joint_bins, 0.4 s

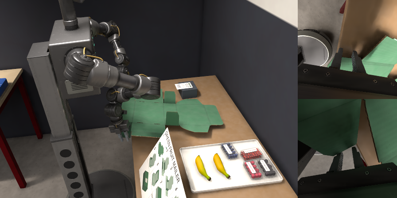R joints 59 -13 -138 114 -80 -48 163, 217 -89 808, 19 -8 -98, 91 -36 21, 26. L joints 59 59 -122 115 -25 -44 30, 322 363 809, 21 -1 -98, 97 -8 21, 26. Torso joints 881. Base. Camera 166 -1257 1835, 15 82 -55, 98 -21 -5

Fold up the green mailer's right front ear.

134 140 134 135 144 130 92 60 139 125 128 125 105 143 131 61 128 128 128 128
